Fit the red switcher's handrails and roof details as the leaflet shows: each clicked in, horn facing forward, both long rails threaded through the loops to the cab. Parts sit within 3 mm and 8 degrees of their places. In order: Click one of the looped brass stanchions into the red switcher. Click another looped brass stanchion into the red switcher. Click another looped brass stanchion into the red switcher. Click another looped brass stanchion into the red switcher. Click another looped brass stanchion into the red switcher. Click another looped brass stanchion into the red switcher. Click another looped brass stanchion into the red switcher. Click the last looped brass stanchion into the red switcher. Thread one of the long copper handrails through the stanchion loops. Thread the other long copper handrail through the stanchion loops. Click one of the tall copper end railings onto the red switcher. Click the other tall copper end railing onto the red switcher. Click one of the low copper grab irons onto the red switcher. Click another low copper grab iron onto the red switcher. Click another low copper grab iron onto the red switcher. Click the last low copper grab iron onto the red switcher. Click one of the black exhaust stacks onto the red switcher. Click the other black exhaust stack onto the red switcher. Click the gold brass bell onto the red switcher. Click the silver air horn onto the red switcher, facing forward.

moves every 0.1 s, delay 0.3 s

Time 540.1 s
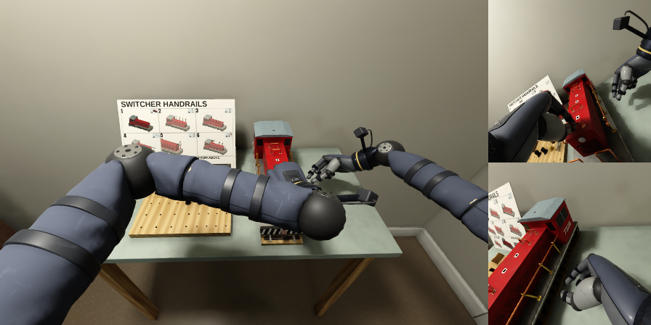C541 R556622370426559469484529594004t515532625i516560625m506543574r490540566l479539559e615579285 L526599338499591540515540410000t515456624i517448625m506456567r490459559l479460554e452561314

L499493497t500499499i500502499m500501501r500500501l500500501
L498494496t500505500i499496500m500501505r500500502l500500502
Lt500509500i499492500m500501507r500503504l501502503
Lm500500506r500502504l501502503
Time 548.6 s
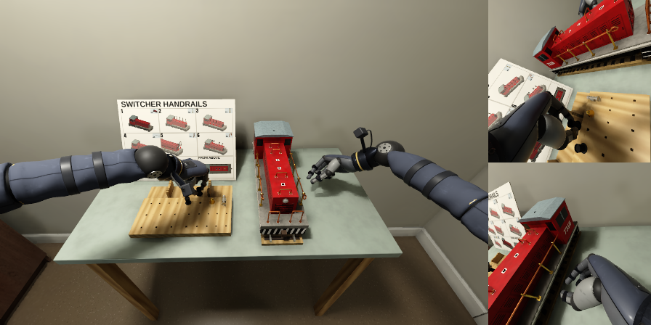C541 R556622370426559469484529594004t515532625i516560625m506543574r490540566l479539559e615579285 L464620359491599511434502425003t515467624i516441625m507456566r490458559l479460553e386557293

L519473506
L521471506
L526475506
L532479506e525487516
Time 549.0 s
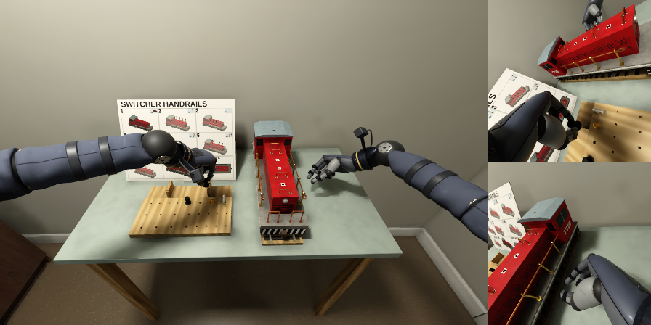C541 R556622370426559469484529594004t515532625i516560625m506543574r490540566l479539559e615579285 L471611361491599510434502425003t515467624i516441625m507456566r490458559l479460553e391553297

L536482506e529487517
L537481507e532488517
L537481507
L537481507501500500500
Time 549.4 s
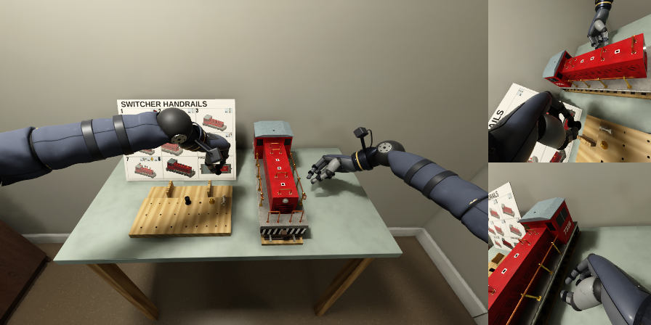C541 R556622370426559469484529594004t515532625i516560625m506543574r490540566l479539559e615580285 L485600364491599510434502425003t515467624i516441625m507456566r490458559l479460553e402548303

L536481507
L536483507
L535491508
L533499510e535497507
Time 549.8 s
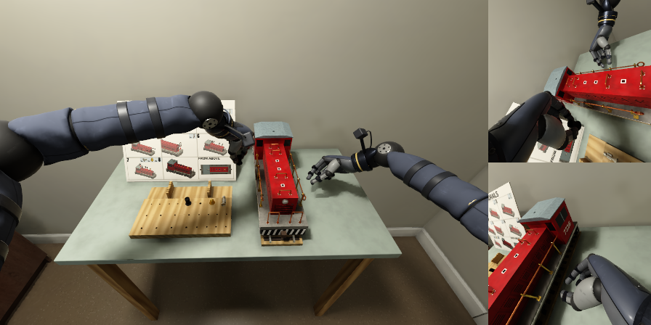C541 R556623370426559469484529594004t515532625i516560625m506543574r490540566l479539559e615580285 L501592367491599511434502425003t515467624i516441625m507456566r490458559l479460553e416545310

L531504511t500496499i500505498r500500501
L529505510
L524508508
L518510506
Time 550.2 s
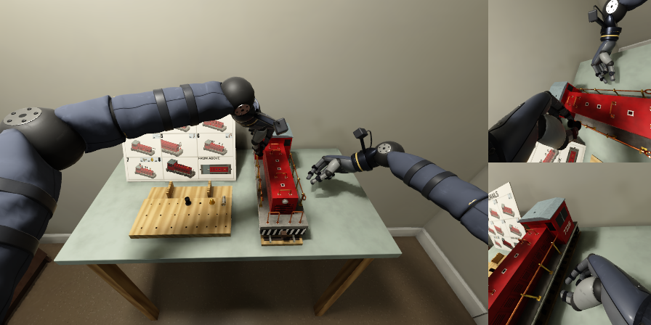C541 R556622370426559469484529594004t515532625i516560625m506543574r490540566l479539559e615579285 L516589371491599511434502425003t515467624i516441625m507456566r490458559l479460553e431542313

L512509504
L508508502
L504506501
L501504501
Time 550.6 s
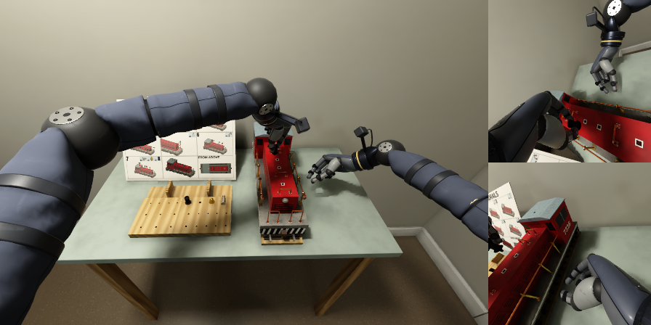C541 R556621370426559469484529594004t515532625i516560625m506543574r490540566l479539559e615579285 L524593374491599511434502425003t515467624i516441625m507456566r490458559l479460553e440545314

L499502500
hold
hold
L500500500
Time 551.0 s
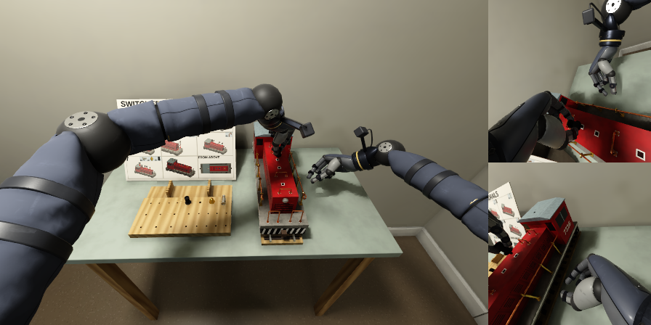C541 R556621370426559469484529594004t515532625i516560625m506543574r490540566l479539559e615579285 L525595374491599511434502425003t515467624i516441625m507456566r490458559l479460553e441546314

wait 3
L500502500
L501503501
L500504501
L500503500
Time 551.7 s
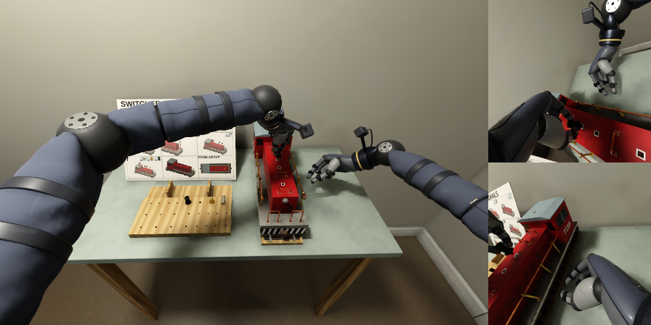C541 R556621370426559469484529594004t515532625i516560625m506543574r490540566l479539559e615579285 L525595374491599511434502425003t515467624i516441625m507456566r490458559l479460553e441547314

L500502500
L500501500
hold
hold
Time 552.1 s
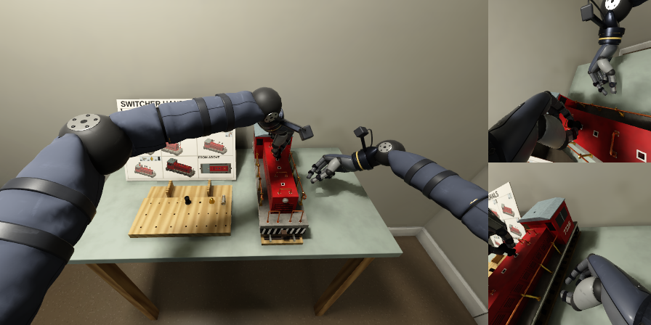C541 R556621370426559469484529594004t515532625i516560625m506543574r490540566l479539559e615579285 L525597374491599511434502425003t515467624i516441625m507456566r490458559l479460553e442547314

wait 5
L499501499
hold
L500502499
L500502500
L500502500
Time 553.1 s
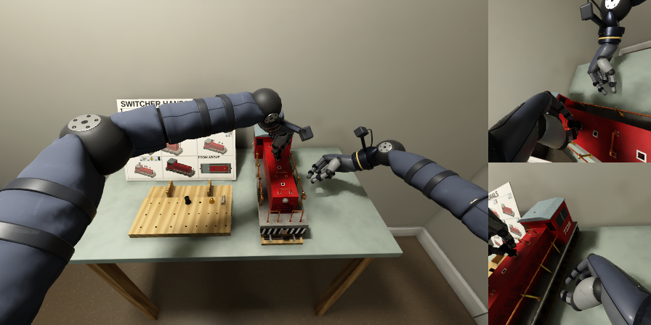C541 R556621370426559469484529594004t515532625i516560625m506543574r490540566l479539559e615579285 L525597374491599511434502425003t515467624i516441625m507456566r490458559l479460553e441548314

L500502500
L500502500
L500502500
hold
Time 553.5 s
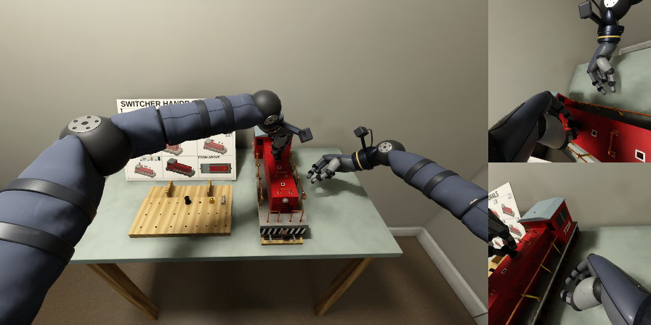C541 R556621370426559469484529594004t515532625i516560625m506543574r490540566l479539559e615579285 L525598374491599511434502425003t515467624i516441625m507456566r490458559l479460553e442548314

hold
hold
hold
hold
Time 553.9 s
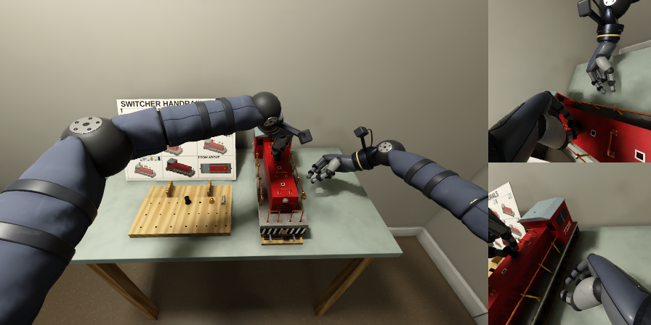C541 R556621370426559469484529594004t515532625i516560625m506543574r490540566l479539559e615579285 L525599374491599511434502425003t515467624i516441625m507456566r490458559l479460553e442549314

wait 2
Lt501493498i501507498m500499500r500500499
L499500500t501492498m500499498r500499498l500499499
L499501500i501508498
L500502499m500500497r500499498l500499498
L500502499m500500498
L500502500r500500498
L500503500
L500503500t501491498i501508497
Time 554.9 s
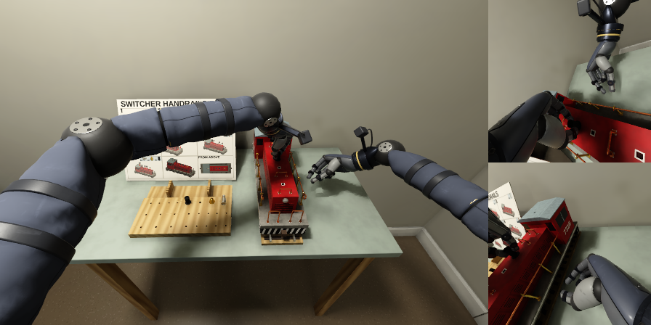C541 R556621370426559469484529594004t515532625i516560625m506543574r490540566l479539559e615579285 L525600374491599511434503425003t515466624i516442625m507455563r490457557l478458551e441549314

L500503500t502489497i502510496
L500503499t502487496i502512495
Lt502485495i502514495
Lt502484494i503516494
Lt502482494i503518493
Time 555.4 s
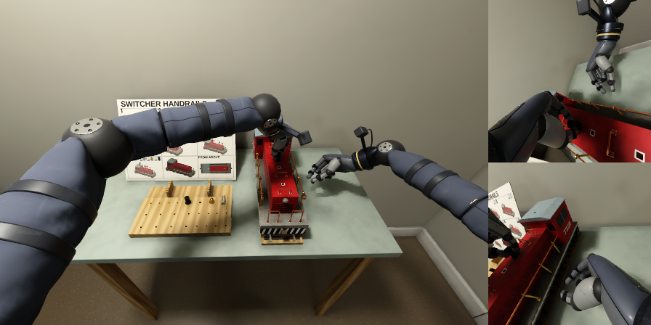C541 R556621370426559469484529594004t515532625i516560625m506543574r490540566l479539559e615579285 L525600374491599511434503425002t515466624i516442625m507455563r490457556l478458551e442549314

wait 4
L500501500t503485495i503516494
L500500500t502487496i502514495
Lt502488496i502513495
L500499500t502489497i502512496
Lt501493498i501508498
L500498500t501497499i501504499
Lm500500501r500500501l500500501
Lm500500502r500500502l500501502
Lm500500503r500501502
hold
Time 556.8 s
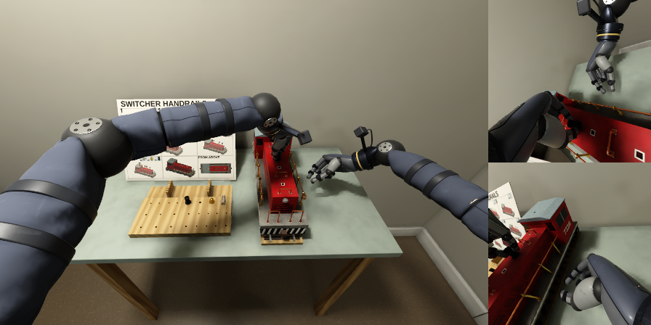C541 R556621370426559469484529594004t515532625i516560625m506543574r490540566l479539559e615579285 L525600374491599511434502425003t516467624i516441625m507455563r490457556l478458551e441549314

hold
Lt500494499
Lt500493498i500506498m500500499
Lt500496499i500504499
Lm500501500
Lt501495499i501505499m500500501
Lt501496499i501504499r500500501
Ll501500501
L500499499t500496499
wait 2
L500500500
Lt500498499i500502499
L500500499t500499500i500499500
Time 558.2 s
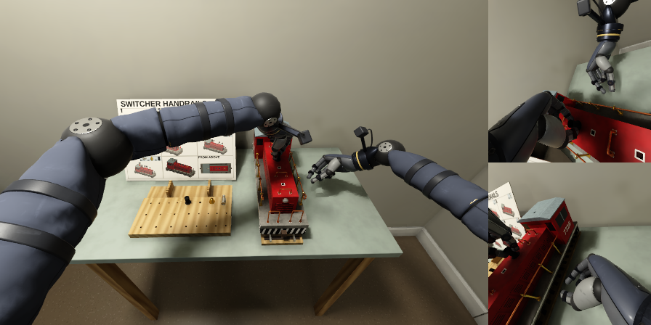C541 R556621370426559469484529594004t515532625i516560625m506543574r490540566l479539559e615579285 L525600374491599511434502425004t515467624i516441625m507456566r490458559l479460554e441549314

Lt500501500i500498500
Lt500503500i500497500
Lt500504500i499496500
L500500500i499496500m500500501r500500501
Lm500500502r500500502l500500502
Lr500500503
Lm499500502r500500503
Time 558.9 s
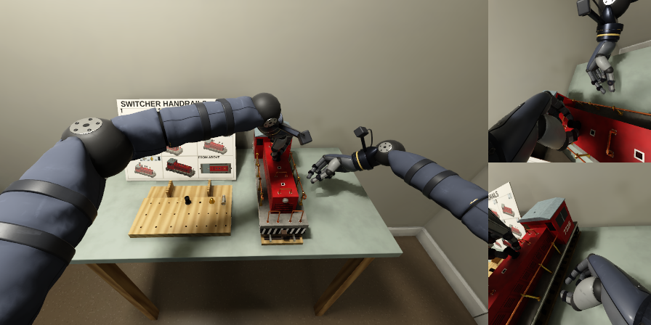C541 R556621370426559469484529594004t515532625i516560625m506543574r490540566l479539559e615579285 L525600374491599511434502425010t515471624i515436625m507455567r490458560l479460554e441549314

Lm499500502l500500502
L500499500m500500502r500500502
L500497500m500500502l500500502e501495500
L500494500m500500502r500500502
L500491500m500500502r500501501
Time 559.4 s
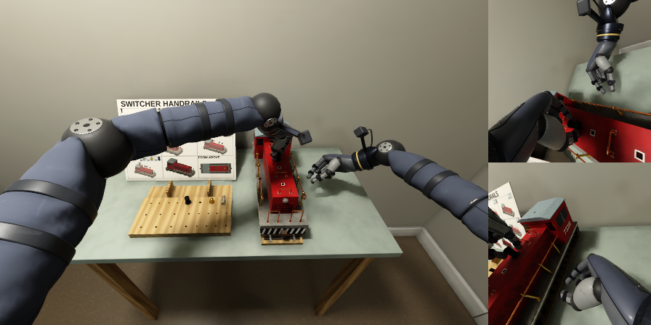C541 R556621370426559469484529594004t515532625i516560625m506543574r490540566l479539559e615579285 L525600374491599511434502425011t515471624i515435626m506456569r490458563l479460557e442549314

L499489499m500500502r500501502l500501502
L499487499m500500502
L499490500
Lm500500502
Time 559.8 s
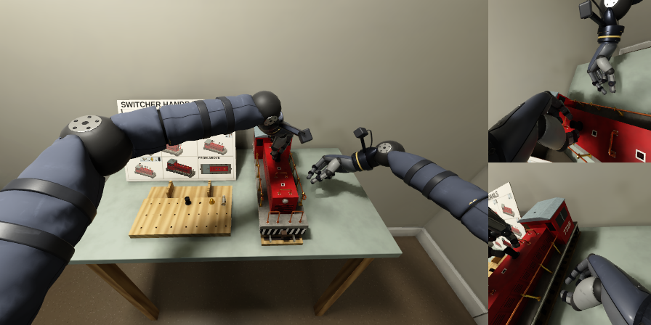C541 R556622370426559469484529594004t515532625i516560625m506543574r490540566l479539559e615580285 L525597374491599511434503425011t515471624i515435626m506456572r490459565l478460558e441547314

L500499500
hold
hold
L482495496t500501500
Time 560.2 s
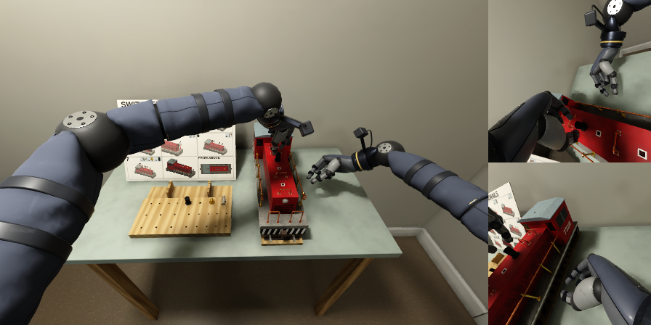C541 R556622370426559469484529594004t515532625i516560625m506543574r490540566l479539559e615580285 L525594374491599511434502425011t515471624i515435626m506456574r490459566l478461560e441546314

L465490492
L456491490e456492494
L457496490e459494492
L460506490
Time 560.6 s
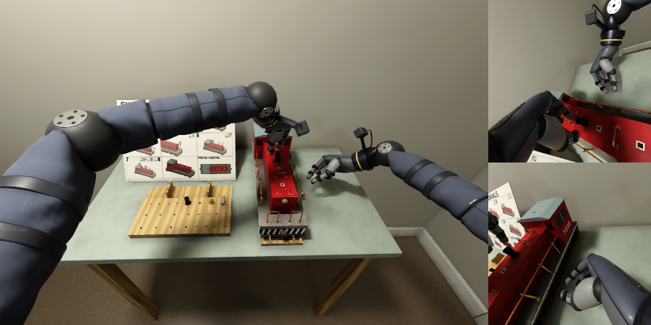C541 R556622370426559469484529594004t515532625i516560625m506543574r490540566l479539559e615580285 L515592372491599511434503425012t515472624i515435626m506456574r490459566l478461560e433545313

L462515490
L462520490
L461520490
L461520489e466508485
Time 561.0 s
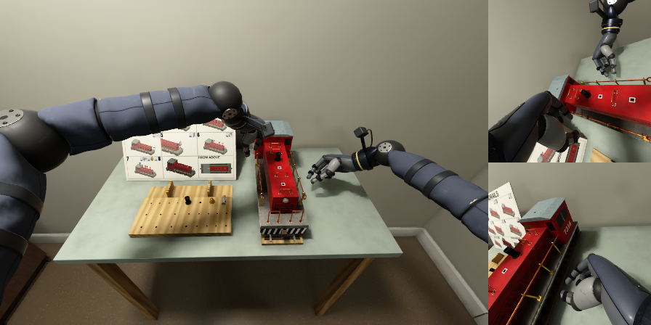C541 R556622370426559469484529594004t515532625i516560625m506543574r490540566l479539559e615579285 L500594369491599512434503425012t515472624i515435626m506456574r490459566l478461560e416545310

L462520489e467506483
L462520489
L462520489
L463522491
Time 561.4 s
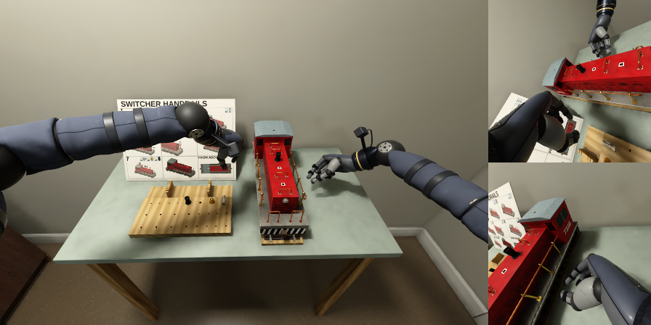C541 R556622370426559469484529594004t515532625i516560625m506543574r490540566l479539559e615579285 L484602364491599511434503425012t515472624i515435626m506456574r490459566l478461560e401549303

L465525493
L467527494
L467527495
L467527496e482507482
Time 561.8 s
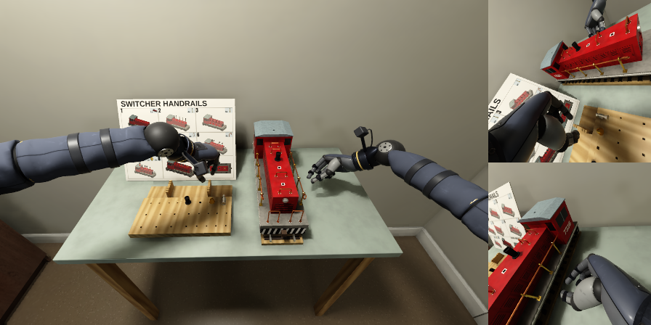C541 R556621370426559469484529594004t515532625i516560625m506543574r490540566l479539559e615579285 L466613360491599511434503425012t515472624i515435626m506456574r490459566l478461560e388554294

Re499498501 L468527496
L480521497
L493515498
L499512500
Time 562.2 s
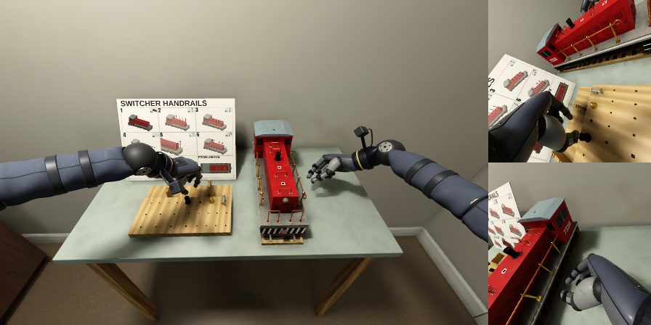C541 R556622370426559469484529594004t515532625i516560625m506543574r490540566l479539559e615579285 L454624358491599511434503425012t515472624i515435626m506456574r490459566l478461560e380558287

L501511501
L501510500
L500508499
L500506500
